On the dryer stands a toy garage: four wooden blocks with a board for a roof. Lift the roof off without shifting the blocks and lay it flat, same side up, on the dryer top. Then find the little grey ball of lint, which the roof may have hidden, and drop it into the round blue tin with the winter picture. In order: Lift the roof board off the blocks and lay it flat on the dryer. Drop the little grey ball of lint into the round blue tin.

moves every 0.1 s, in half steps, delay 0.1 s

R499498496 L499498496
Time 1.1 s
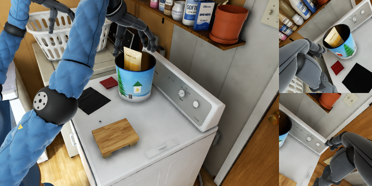C540 R497577398500600500587500549096t517487622i529606624m506607625r482607621e455578329 L420588462500600500413500451096t517513622i529394623m506393625r482393621e354597477

Lm500502500
Lm500519499r501511502
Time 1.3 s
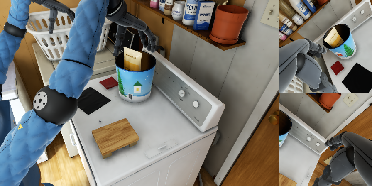C540 R497577398500600500587500549096t517487622i529606624m506607625r482607621e455578329 L420588462500600500413500451096t517513622i529394623m506393625r482393621e354597477

Lm500544486r504542495
Li500501500m500555464r505563468
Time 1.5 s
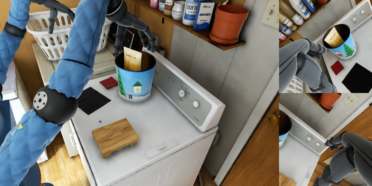C540 R498577398500600500587500549096t517487622i529606624m506607625r482607621e455578329 L420588462500600500413500451096t517513622i529394623m506398625r482395622e354597477

Lm500542457r504552450
Lm500519469r501525456
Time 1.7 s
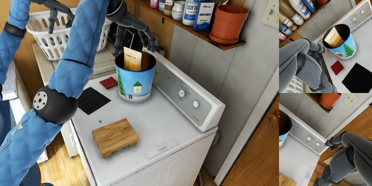C540 R497577398500600500587500549096t517487622i529606624m506607625r482607621e455578329 L420588462500600500413500451080t517513622i529394624m506437610r486436614e354597477

hold
Lm500502493r500501493
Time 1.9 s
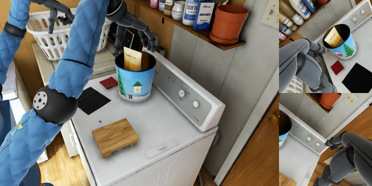C540 R497577398500600500587500549096t517487622i529606624m506607625r482607621e455578329 L420588462500600500413500451071t517513622i529395624m506455583r487460577e354597477

Lm500500495r500499495
Rm500498500
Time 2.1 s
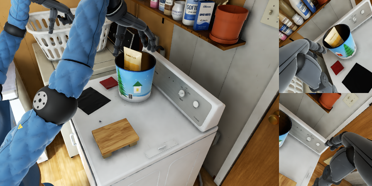C540 R497577398500600500587500549096t517487622i529606624m506607625r482607621e455578329 L420588462500600500413500451071t517513622i529395624m506457577r487461570e354597477

Rm500481499r501490501
Rm500456486r504458495
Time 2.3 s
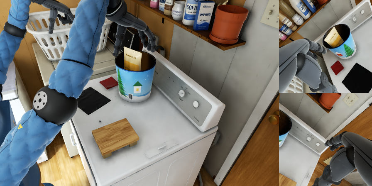C540 R497577398500600500587500549096t517487622i529606624m506607625r482607621e455578329 L420588462500600500413500451071t517513622i529395624m506456575r487460568e354597477

Ri500499500m500445464r505437468
Rm500458457r504448448
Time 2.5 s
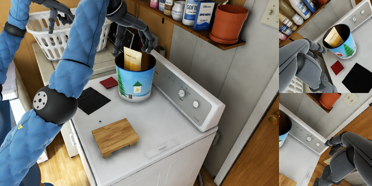C540 R497577398500600500587500549091t517487622i529606624m506585622r483591622e455578329 L420588462500600500413500451071t517513622i529395624m506456575r487460567e354597477

Rm500481469r501476454
Rr500496476
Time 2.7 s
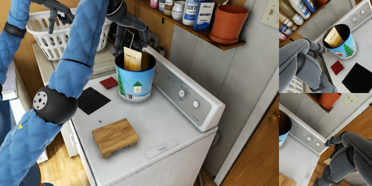C540 R497577398500600500587500549073t517487622i529605624m506549592r487544592e455578329 L420588462500600500413500451071t517513622i529395624m506456575r487460567e354597477

Rm500498493r500500492
Rm500500495
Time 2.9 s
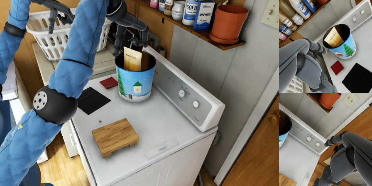C540 R497577398500600500587500549070t517487622i529605624m506544580r487540570e455578329 L420588462500600500413500451071t517513622i529395624m506456575r487460567e354597477

R497504494 L502502493
R496514490t500502501i500498501 L505512487500502500500e499502501
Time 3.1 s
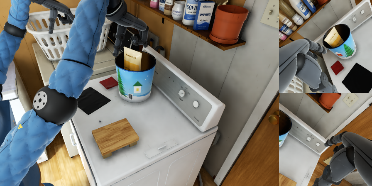C540 R497577398500600500587500549070t517487622i529605624m506543576r487540567e455578329 L420588462500600500413500451071t517513622i529395624m506456575r487460567e354597477

R496534484501502501500t500501500i500500501 L512528478e490506504
R496556479503502500500t500502501i500499501 L519546465499504499500e483506505
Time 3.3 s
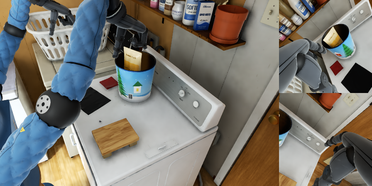C540 R497580397500600500588500548069t517488622i529604624m506544575r487540567e457579327 L421590461500600500412500452071t517513622i529395624m506456575r487460567e353597477

R496574473503502500500t500499500i500501500 L526564455497506500500e490512507
R492586469503502503500t500502501i500498501e555546433 L529574450496508501500e503522509
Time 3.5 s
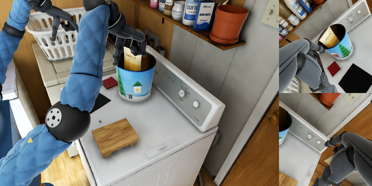C540 R497587395500600501588499548068t517489622i529604624m506544575r487540567e464583321 L423596457500600499412500453071t517513622i529395624m506456575r487460567e351598478

R491592470503502503500t500499500i500499500 L531580448497508500500
R492592469503502503500t500501500i500499500 L531580448497508500500
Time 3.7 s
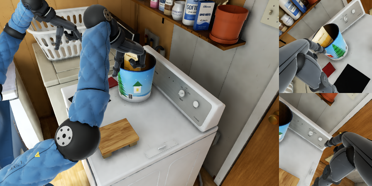C540 R496597392500600502588499547068t517489622i529604624m506544575r487540567e470588313 L427605452500600498410499456071t517513622i529395624m506456575r487460567e351600479

R491592470503502503500 L531580448496508498500
R492590469503504503500t500502501i500499501 L531580446496508498500
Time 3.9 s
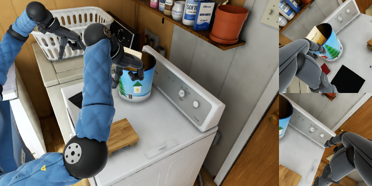C540 R496605390499600503589499546068t517488622i529603624m506544575r487540567e475593307 L430612448499600497409498458071t517513622i529395624m506456575r487460567e353603480

R494590470504504502500t500501500i500501500 L530580447497508500500
R492592472t500502501i500499501 L531580448496508501500e534522501
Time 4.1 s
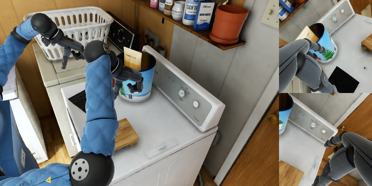C540 R495615386499600504589500545068t517489622i529603624m506544575r487540567e478599301 L433621442500600496408498461071t517513622i529395624m506456575r487460567e356606480

R492592472501502501500t500499500i500501500 L531580448496508501500e534522501
R491592470503504503500t500500501i500499500 L531580448496508498500
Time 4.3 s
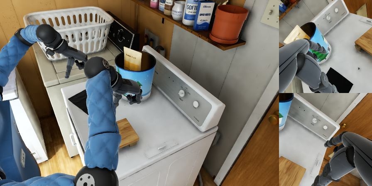C540 R494628383498600505590499544066t517491623i529603625m506544575r487540567e481605296 L438633435499600494407497464071t517513622i529395624m506456575r487460567e360608481

R491592470 L531580448496508498500
R494592470501502501500 L531580448497508500500
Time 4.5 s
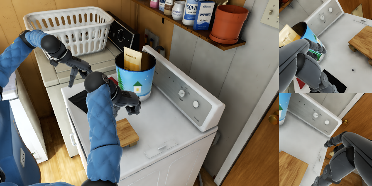C540 R493639380498600507591499542066t517490623i529602625m506544575r487540567e482610291 L441642430499600493406497467071t517513622i529395624m506456575r487460567e364610480

R494592470503504500500 L532580450497508500500
R492592472504504502500 L532580450496506498500
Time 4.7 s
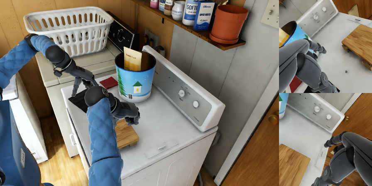C540 R493649377497600508591499542066t517490623i529602624m506544575r487540567e483615287 L445651424498600492405496470071t517513622i529395624m506456575r487460567e369614480

R492586474 L528574451496506498500e548534484
R493576476501502501500t500502501i500499501 L525568457499506499500e543526484
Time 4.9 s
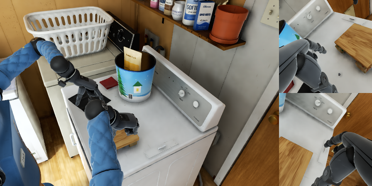C540 R492659374497600509592499540066t517490623i529603624m506544575r487540567e484621283 L449660419498600490404496472071t517513622i529395624m506456575r487460567e375618478

R493556481t500501500 L519552468499506499500e534528487
R496536487 L512532478e523520489
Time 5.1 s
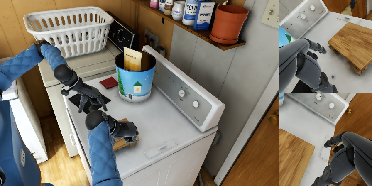C540 R491667371497599510592499540066t517491623i529602625m506544575r487540567e483625279 L452667414498600490403496475071t517513622i529395624m506456575r487460567e380621476

R497518494 L506514489
Rt500499500
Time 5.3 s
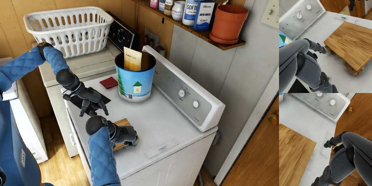C540 R491670370496599510592499540064t517492623i529602625m506544575r487540567e483628278 L453670412498599490403495476071t517513622i529395624m506456575r487460567e383623475

R496500498
L497498500
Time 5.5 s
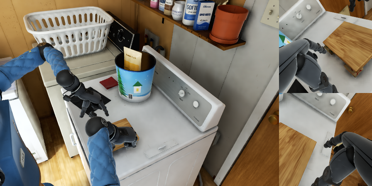C540 R491671370497599510592499540065t517491623i529602625m506544575r487540567e483628277 L453670412498599490403496476071t517513622i529395624m506456575r487460567e383624475

hold
hold
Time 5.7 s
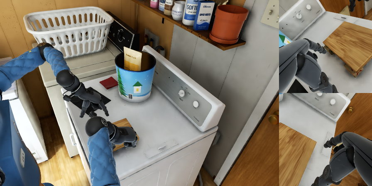C540 R491671370497599509592499540065t517491623i529602625m506544575r487540567e483628277 L453670412498599490403496476071t517513622i529395624m506456575r487460567e383624475

L497496500
R497494500 L497494500
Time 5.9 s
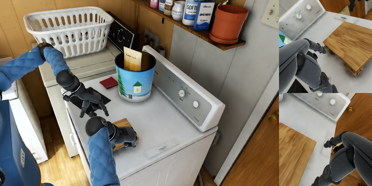C540 R491671370497599509592499540065t517491623i529602625m506544575r487540567e483628277 L453670412498599490403496476071t517513622i529395624m506456575r487460567e383624475

hold
hold
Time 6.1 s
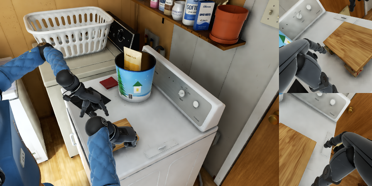C540 R491671370497599510592499540065t517491623i529602625m506544575r487540567e483628278 L453670412498599490403496476071t517513622i529395624m506456575r487460567e383624475

R497500500 L497498500
R497506500 L496508498
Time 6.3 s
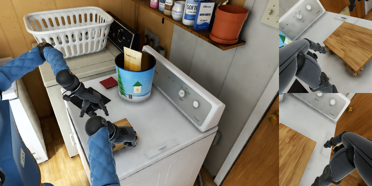C540 R491671370497599510592499540065t517491623i529602625m506544575r487540567e483628278 L453670412498599490403496476071t517513622i529395624m506456575r487460567e383623475

R496518501 L497520497
R496534501 L499536496
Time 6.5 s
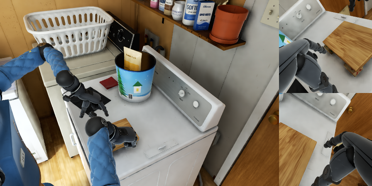C540 R491672370497599509592499540065t517491623i529602625m506544575r487540567e483628278 L453671412498599490403496476071t517513622i529395624m506456575r487460567e383624475

R496548504 L500548494
R496546504 L500546494
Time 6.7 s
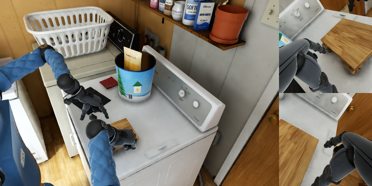C540 R491677371496599509592500540065t517491623i529602625m506544575r487540567e483630278 L453676411498599490403496476071t517513622i529395624m506456575r487460567e383626475

R494534506 L502536493
R491516511503502500500 L503518489
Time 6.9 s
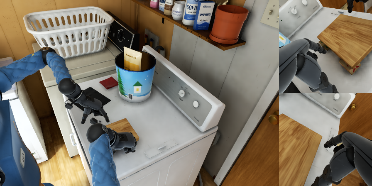C540 R491682371496600509592500540065t517491623i529601625m506544575r487540567e483633278 L453681411498599490403496476071t517513622i529395624m506456575r487460567e384630475

R490506515 L505504485
R487500515500500500500 L505498482
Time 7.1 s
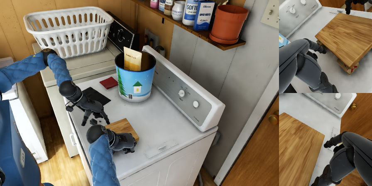C540 R490683373496599510592499539065t517491623i529601625m506544575r487540567e484634280 L454683410498599490403496476071t517513622i529395624m506456575r487460567e385631474

R488496514 L505496482
R488496514 L505496482
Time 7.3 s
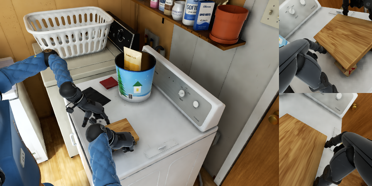C540 R489684374496599510592499539065t516491623i529602625m506544575r487540567e484634282 L455683408498599490403496475071t517513622i529396624m506456575r487460567e387631473

R485496517 L503496477i500498500
R485494517 L503496477497506500500i500496499
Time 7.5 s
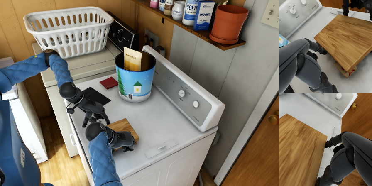C540 R489684375497600509593499538065t512491623i529602625m506544575r487540567e484634283 L455683408498600491404496473069t517513622i529399625m506456575r487460567e388631472

Rt507499500 L502496479i501493498
R486490514t509499500 L502492479i501491497
